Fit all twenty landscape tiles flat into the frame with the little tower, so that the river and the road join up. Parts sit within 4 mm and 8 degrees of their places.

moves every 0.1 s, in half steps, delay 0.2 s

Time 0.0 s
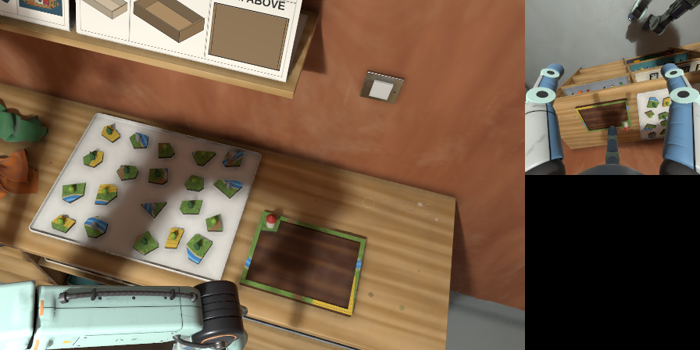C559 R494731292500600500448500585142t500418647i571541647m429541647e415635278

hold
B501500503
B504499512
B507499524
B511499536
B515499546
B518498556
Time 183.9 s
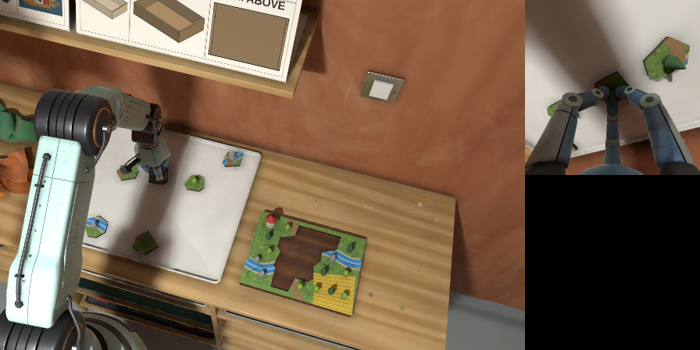C559 R442792427500600500464500593012t500486648i512507648m488507648e431664371

Rt500514492i481489487m518489488
Rm517490489
R500490500499494498500
R500474500499484498500
R501454498500476500500
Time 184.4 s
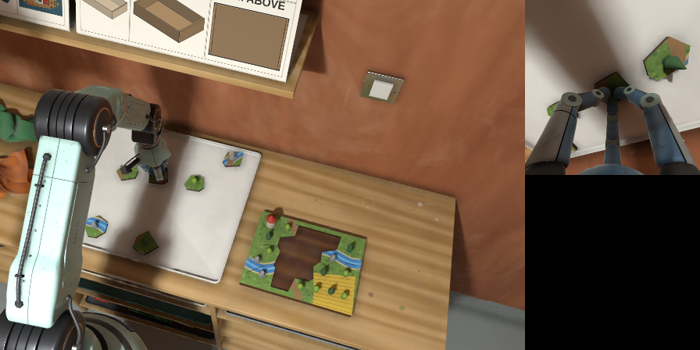C559 R442792427500600500464500593009t500487646i511506646m489506646e431663371

R505434496500474500500
R520428482500474500500
R545438461498474501500t500515492i480489487m518489488
R567458442498474501500
R581480432500472500500t500517491i478488485m520488486
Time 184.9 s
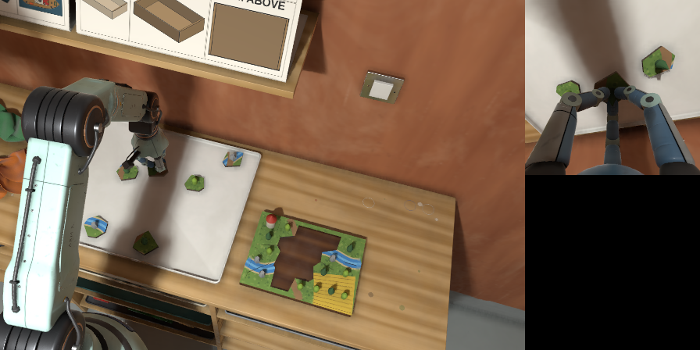C559 R445777424500600500444500583009t500487646i511506646m489506646e432652362

R584494427500472500500t500519489i475487482m523487483
R582498428498474501500t500519488i474486481m524486482
R582500430498474501500
R582500430499474498500
R584500427499474498500
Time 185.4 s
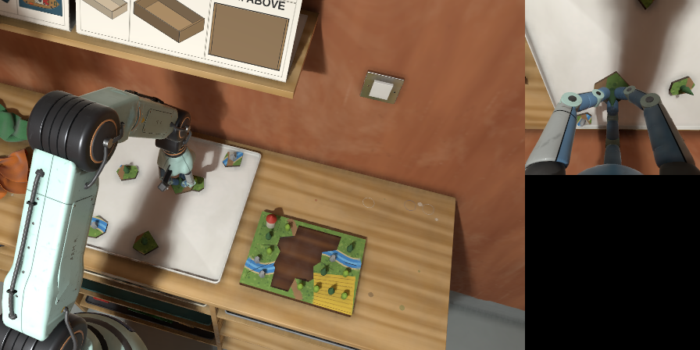C559 R466773405499600500425499566008t500488646i510506646m489506646e443645352

R582500428499474498500
R582500428499474498500
R584500429499474498500
R584500427498474501500
R584500427498474501500
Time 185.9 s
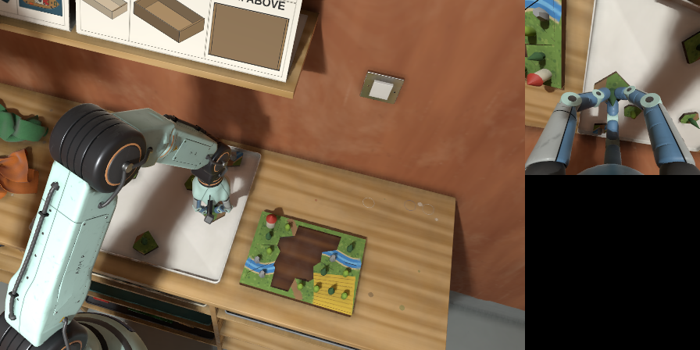C559 R489773385500600501411500545008t500488645i510506646m489507646e454643342

R582500430499472498500
R582500428499472498500
R582502428499474498500
R582504430499474498500
R576510436499474498500
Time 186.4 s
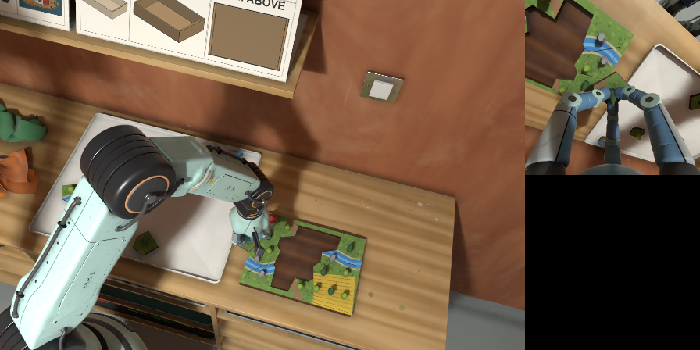C559 R512773365499600501402499521008t500488645i510506646m489507646e466644333

R564516445499474498500
R547518458498474499500
R532514473498478499500t500516492i477488484m521487485
R519508486499486498500t500514493i479489486m519488487
R507502494t500512494i481490488m517489489
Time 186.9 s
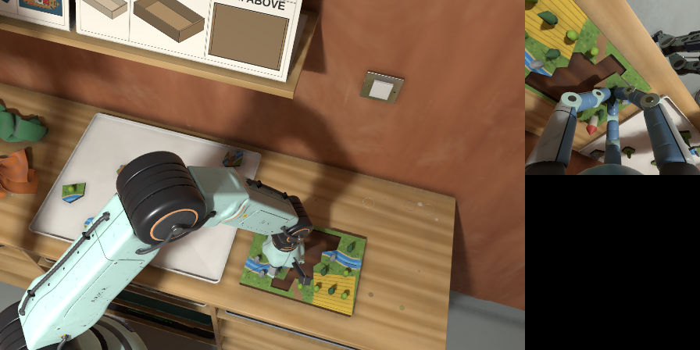C559 R528777349500600500400500497008t500488645i510506646m489507646e476649327

R499500498500498500500
Rt500513493
hold
hold
hold
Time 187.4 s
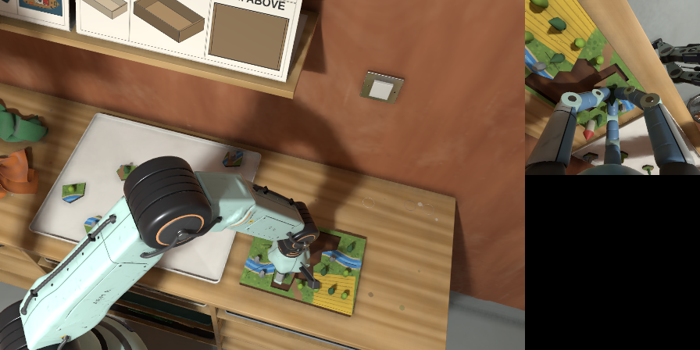C559 R530777348500600500400500492009t500487646i510506646m489506646e477650327

hold
R501512502500502500500
R501524502500504500500
R501534502
R501536502500502500500
R501532502
R501526502
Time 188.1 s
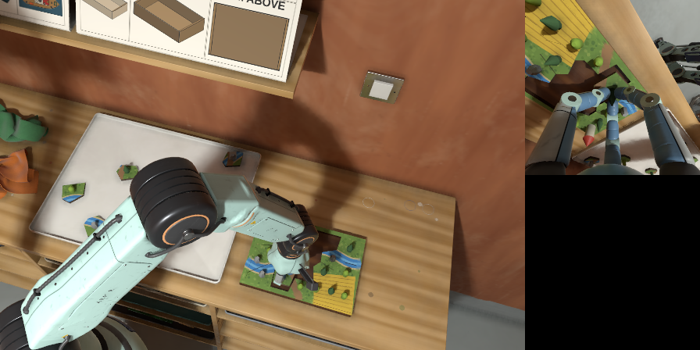C559 R530783349500600500400500494009t500487646i510506646m489506646e480654329

R500522500
R499518498
R498510499
R495506497
R495502497
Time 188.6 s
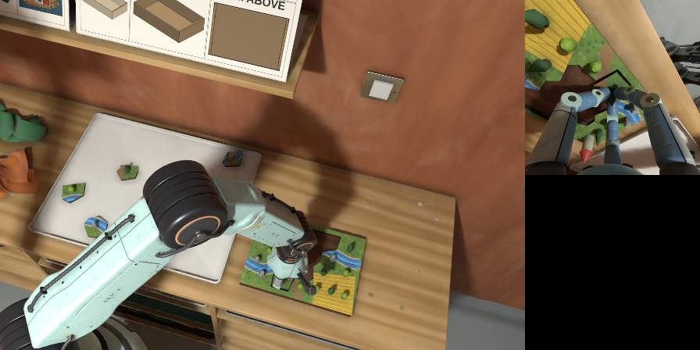C559 R530789349500600500400500495009t500487646i510506646m489506646e482657330

R497500497
R497504497
R498506499
R500504500
R500502500
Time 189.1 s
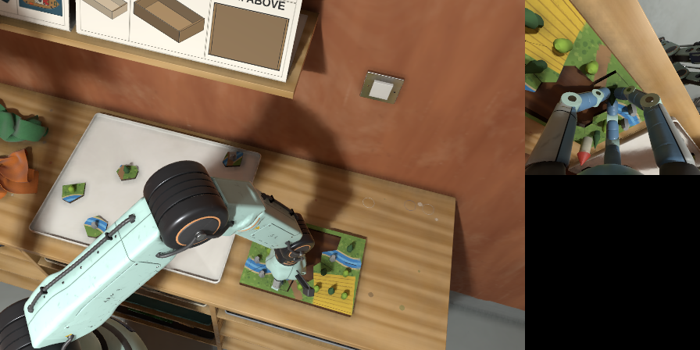C559 R529790348500600500400500495009t500487646i510506646m489506646e482657330

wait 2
Ri482490488m518490488
Rt500514493i481490487m519490487
Rt500513493i482490488m518491488
hold
Rt500510495i486492492m514493492
Rt500503499i495497498m505497498
Rt500499500i501501500m499500500
Rt500497500i503502500m498501500
Rt500495500i504502500m496502500
Rt500491500i509505500m492505500
Rm492505500
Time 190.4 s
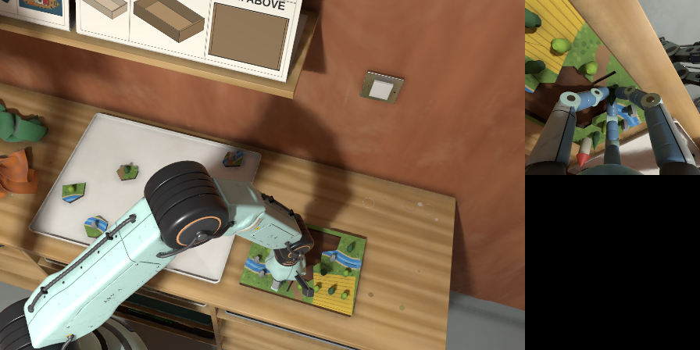C559 R529790348500600500400500495014t500484646i512507646m487507646e482657330

Rt500496500i505503500m496503500
R500498500
R500484500
R500464500
R494444502500502500500
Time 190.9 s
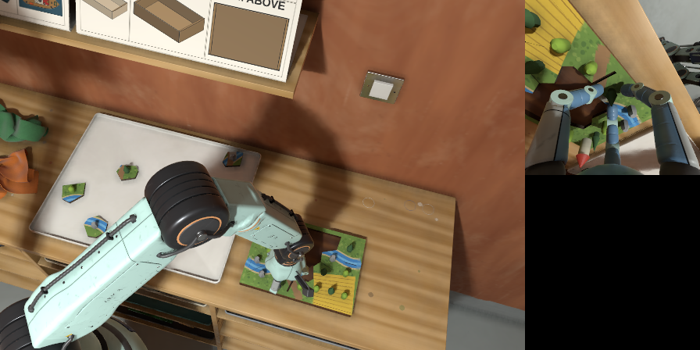C559 R529790348500600500400500495030t500476647i520511647m480511646e482656329

R483432507500504500500
R453438525500504500500
R420456543500504500500
R397476555500506500500
R389492557
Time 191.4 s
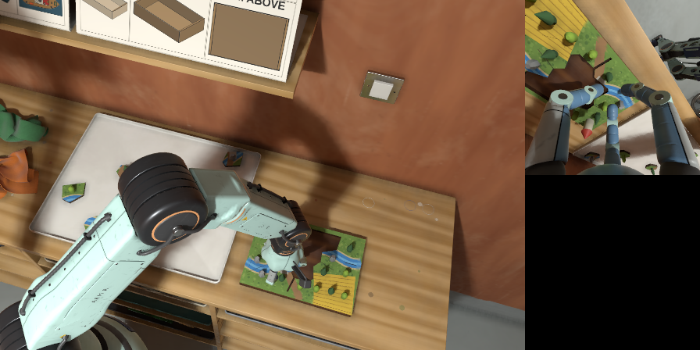C559 R522775352500600500400501497030t500476647i520511647m480511646e469645329

R387498558501504502500
R387500558501504502500
R387502558501504502500
R385500558501504502500
R385500558501504502500
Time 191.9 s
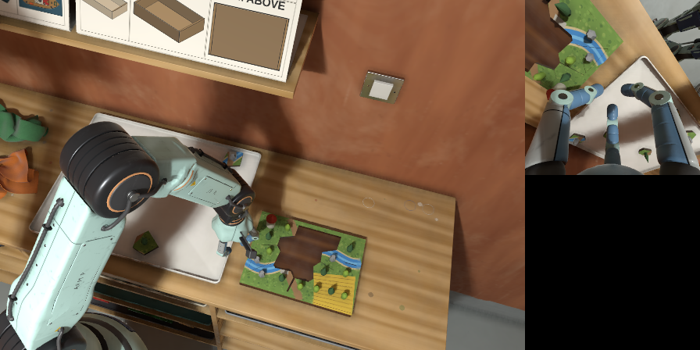C559 R492773368501600500400501501030t500476647i520511647m480511646e453639336

R385500557501504502500
R382502555501504502500
R381502551501504502500
R381500551501506502500
R381500549
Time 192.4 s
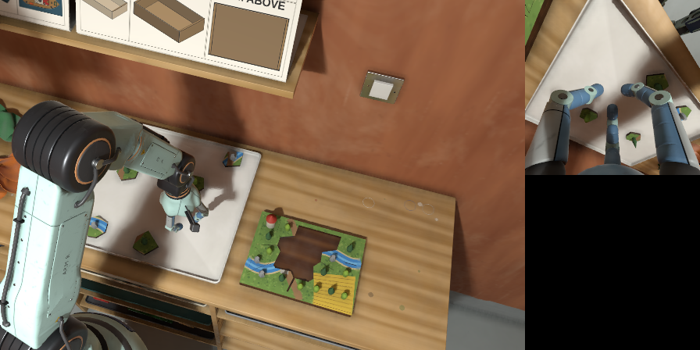C559 R460773383501600500400501505030t500476647i520511647m480511646e437637343

R378500548501504502500
R378500546501504502500
R379500544501504502500
R377502542501504502500
R379502542501504502500
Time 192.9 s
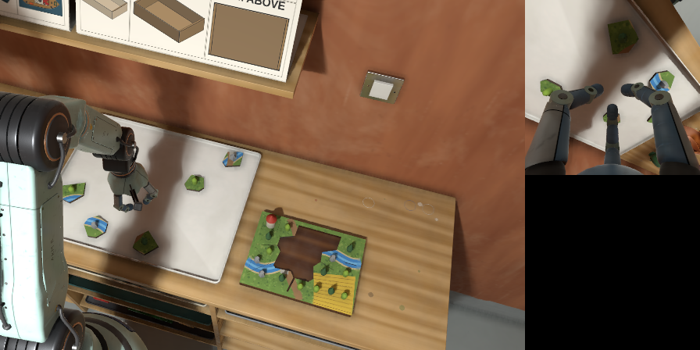C559 R428773396501600500400501510030t500476647i520511647m480511646e421639349

R381502541501504504500
R384510540501506504500
R398520536
R419528530501504502500
R440534523501504502500
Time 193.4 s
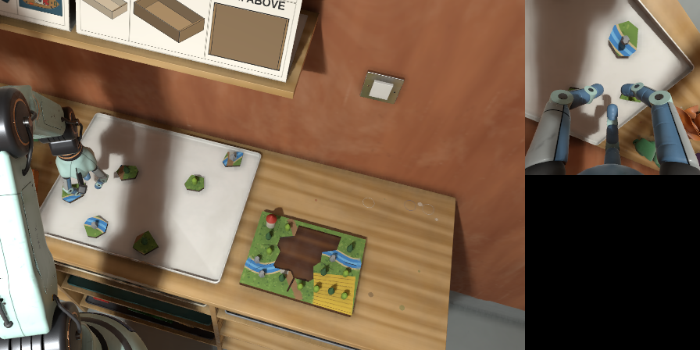C559 R396775407501600500401501514030t500476647i520511647m480511646e406645356

R461530515501504502500
R474522509
R487510504
hold
hold
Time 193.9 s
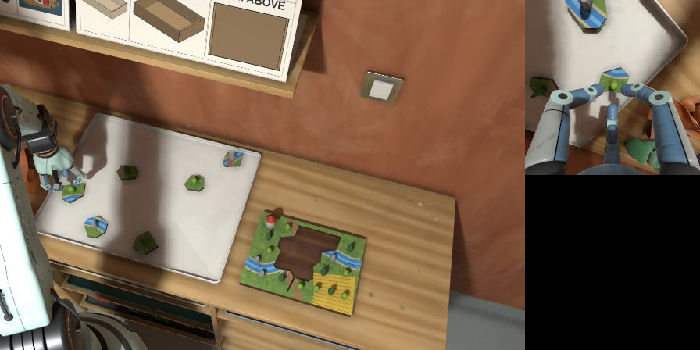C559 R384782412500600500401500517030t500476647i520511647m480511646e400651361

hold
hold
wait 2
R501516504
R500534506
R500542506
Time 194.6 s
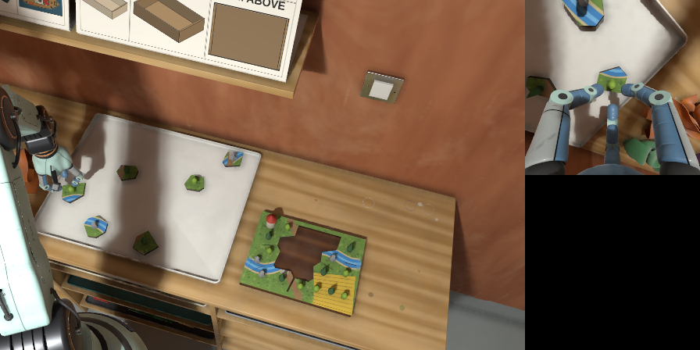C559 R383782412500600500401500517030t500476647i520511647m480511646e399652361

R501542502502502499500
R502534499
R500524500
R500512500
hold
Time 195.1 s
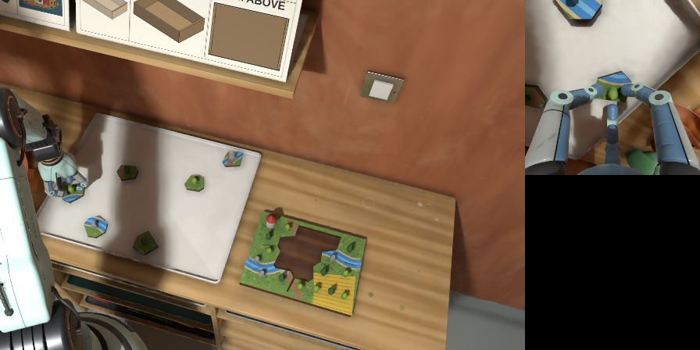C559 R384792413500600500402500518030t500476647i520511647m480511646e398658366

hold
R500500500
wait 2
Rt500505500i496497500m504498500
hold
Rt500505500i496497500
Rt500505500i495498500m504498500
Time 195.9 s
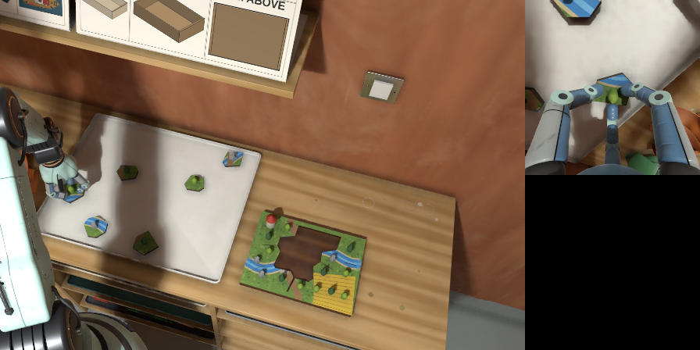C559 R384793413500600500402500518026t500479647i518510647m481511646e398658367

Rt500505500i495498500m504498500
Rt500505500i495498500m504498500
Rt500505500i495497500m504498500
Rt500500499i499499500m502499500
Rt500507496i490494494m509494495
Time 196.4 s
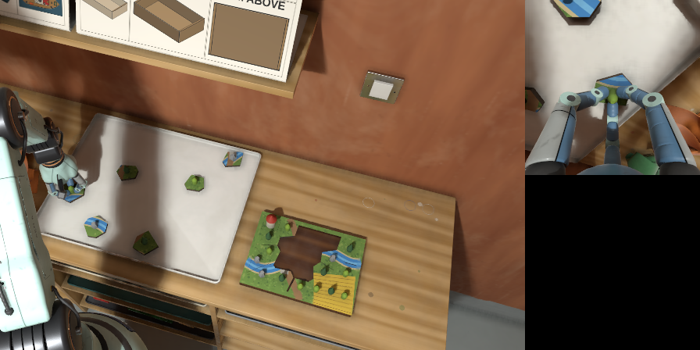C559 R384793413500600500402500518013t500486647i512507647m486508647e398658367

Rt500515491i480488486m519489487
Rt500521488i474485480m525486481
Rm524487482
hold
R500492500t500513493i483489488m517491490
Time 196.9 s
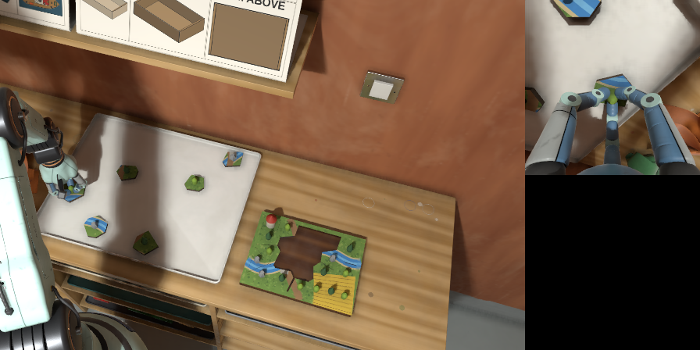C559 R384793413500600500402500518009t500488646i510506646m488506645e398658367

R500476500500504500500
R500454500500506500500
R502434499500506500500
R522428496500506500500
R551432490498506501500
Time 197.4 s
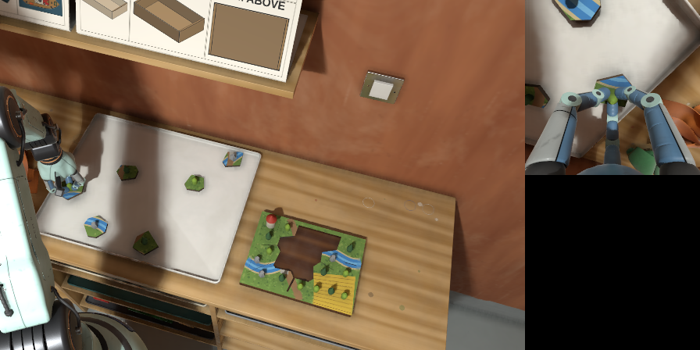C559 R384786413500600501402500520009t500488646i510506646m488507646e399652362

R579452485498506501500t500516491i480488486m519489487
R595476482500506500500t500517490i478486484m522488485
R602492480499508498500t500518490i477486483m523487484
R604498480499508498500t500519489i476485482m524487483
R604500480498506499500
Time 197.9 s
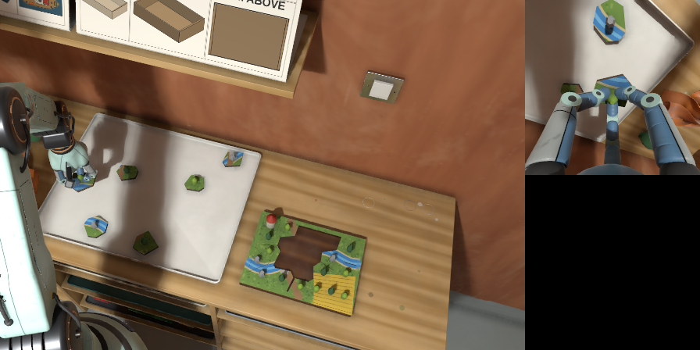C559 R402773409500600501404499526009t500488646i510506646m488507645e412643354

R604500480499506498500
R604500480500506500500
R602500480500506500500
R602500480499506498500
R604500480499508498500
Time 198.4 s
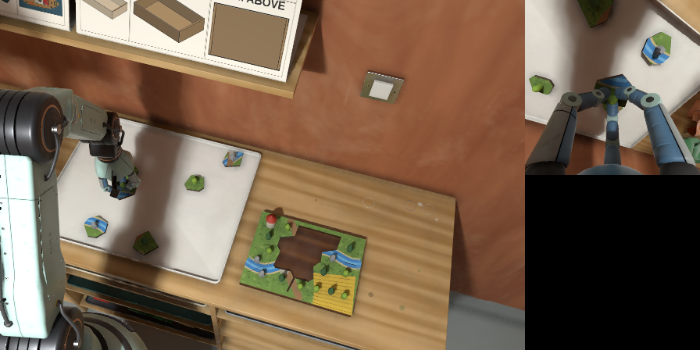C559 R430773403499600500405499532009t500488646i510506646m488507645e426641351

R604500480499508498500
R604500480499506498500
R602500480499506498500
R604500480499506498500
R604500478499506498500
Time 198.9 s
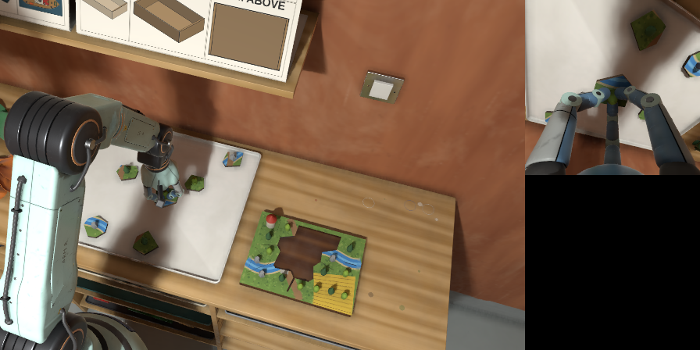C559 R459773397499600500408499538009t500488646i510506646m488507645e440642349

R606500479499506498500
R604500480499506498500
R604502480499508498500
R602500480499508498500
R602500480500506500500
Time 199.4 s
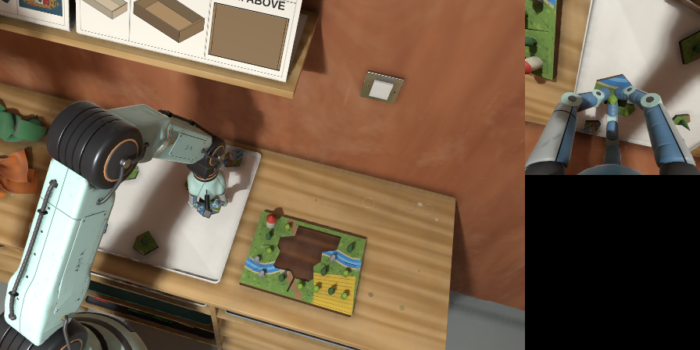C559 R487773391500600500410500543009t500488646i510506646m488507645e454645346

R604500480500506500500
R604500480499506498500t500517490i478486484m521488485
R604500480499506498500t500516492i480487486m520489487
R602500480499506498500t500514493i482489488m518490489
R602500480499508498500t500516491i479487485m520488486
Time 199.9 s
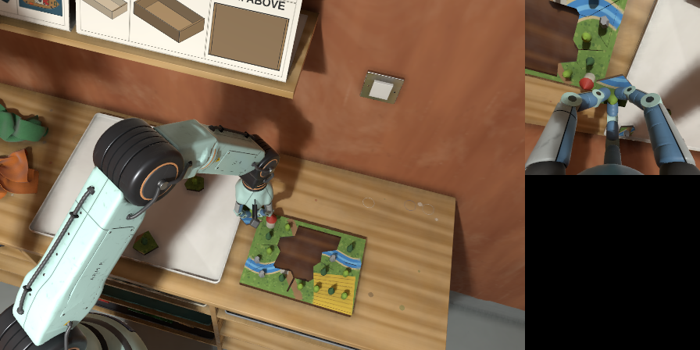C559 R516773385499600500413500549009t500488646i510506646m488507645e468653343

R604500480499508498500t500515492i481488487m519489488
R604502478501506498500i481489487m518490488
R602506478502506499500
R592514481500506500500t500517491i479488485m520488486
R577520485499506498500t500519489i477486483m523487484
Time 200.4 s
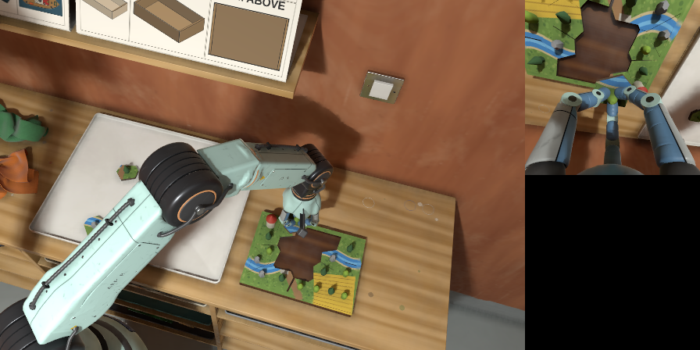C559 R544773379500600500416500554009t500487646i510506646m488507645e483666340

R556520491499506498500i476486482m524486483
R540516493501506498500t500517491i479487485m521488486
R522510496501504498500t500515492i481489487m519489488
R508504498t500513493i483490489m517490490
hold
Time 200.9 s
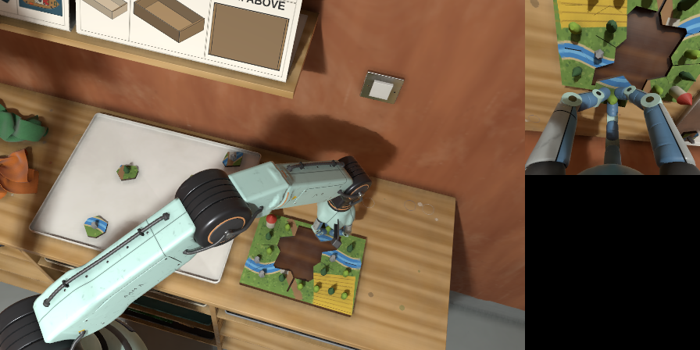C559 R560778375500600500419500559009t500488646i510506646m488507645e491678339

R500500500
hold
hold
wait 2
R498512499500496500500
R495524497500494500500
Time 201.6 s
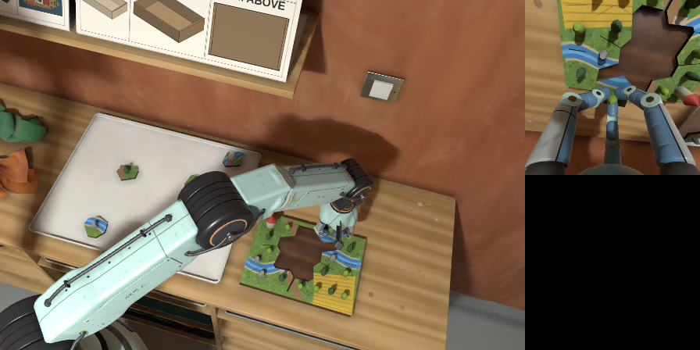C559 R561778375500600500419500559009t500487646i510506646m488507646e491678339

R495534497500494500500
R497538497500494500500
R498534499
R498528499
R500522500
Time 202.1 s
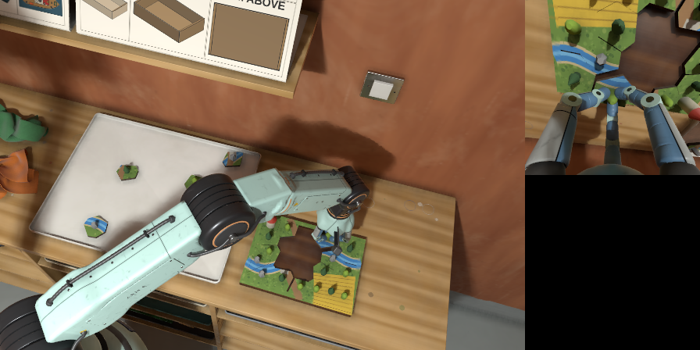C559 R560787374500600500417500555009t500487646i510506646m488507646e492682339

R502518499
R504512501
R506506500500498500500
R506502500
R506500500
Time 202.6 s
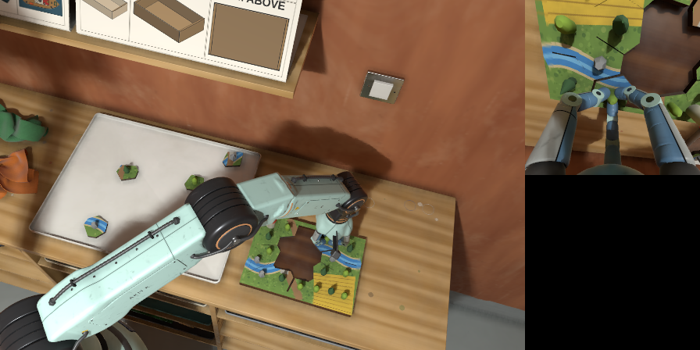C559 R561791375500600500416500555009t500487646i510506646m488507646e494685340

R506504500
R504506501
R502504501t500514493i482489488m518489488
Rt500516491i479487485m521487486
Rt500518490i477486483m523486484
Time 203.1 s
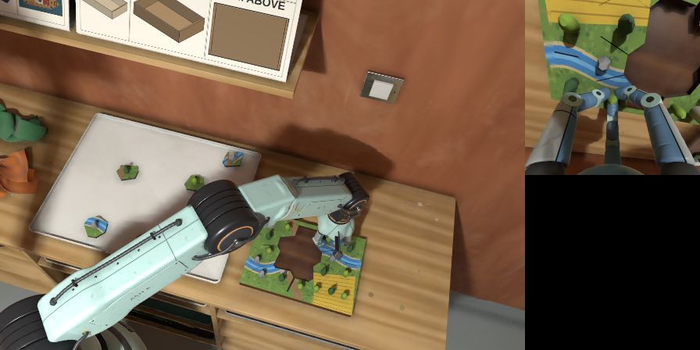C559 R561792375500600500416500554009t500488646i510506646m488507646e494687340

Rt500519489i476485482m524486483
hold
hold
R500500500
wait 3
Rt500512494i484491491m515491491
Rt500502499i497498499m503498499
Rt500498500i501501500m499501500
Rt500496500i503502500m497502500
Rt500492500i507504500m494504500
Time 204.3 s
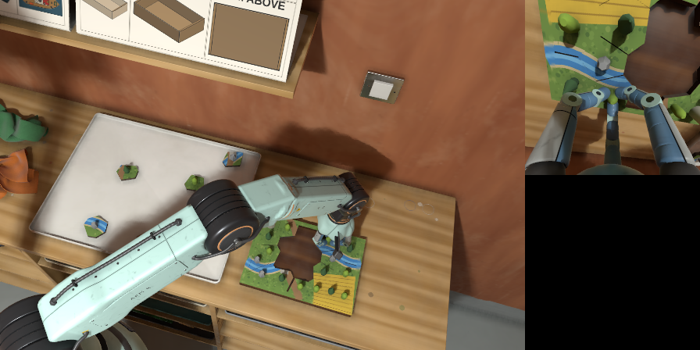C559 R561791375500600500416500554012t500486646i512507647m487508646e494687340

Rt500491500i509505499m492504500
Rt500494500i506504500m495503500
Ri503502500m498501500
R500494500
R502478501
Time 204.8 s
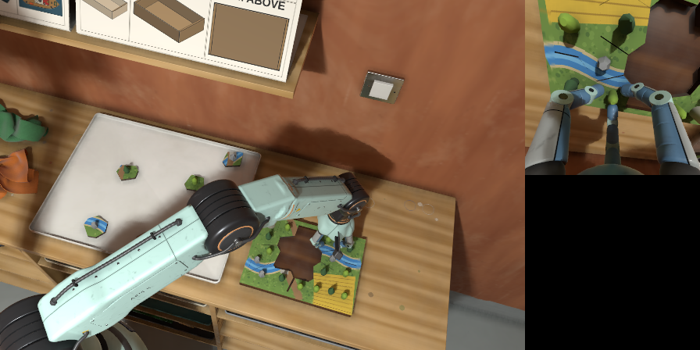C559 R561792375500600500416500554030t500477646i520512646m480512646e494687340

R501458502500502500500
R494438502500508500500
R480432510500514500500
R449440526500516500500
R422456540499514502500
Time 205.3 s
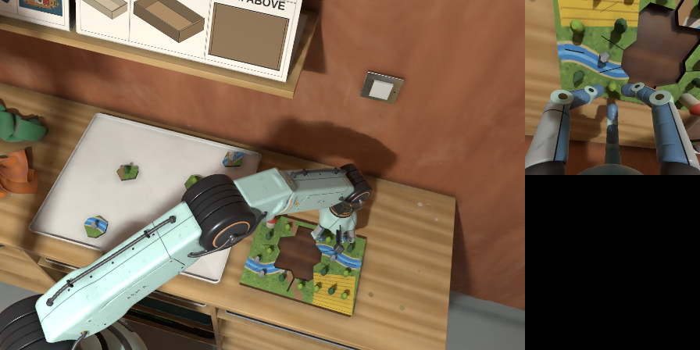C559 R560779376500600500419500559030t500477646i520512646m480512646e491678339

R407476546499514502500
R403494547500516500500
R402498550500516500500
R401498548499516502500
R402500550499516502500
